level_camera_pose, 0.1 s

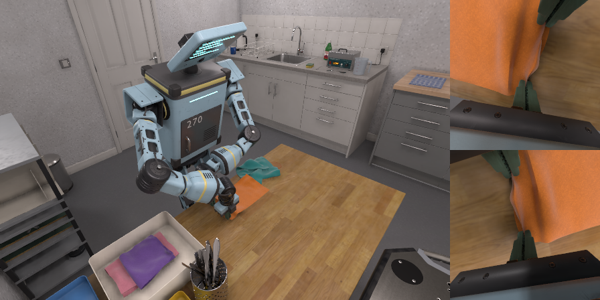R -25 887 802, 1 99 16, 73 -12 67, 2. L -101 887 891, 9 99 7, -73 11 -68, 2. Base. Camera 1651, -2 54 84, 100 4 0
R494722451501599516573488567002 L475722473509599507427511432002 B500500500

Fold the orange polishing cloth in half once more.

R497718453497599511573494568000 L477718476505600496427501432000
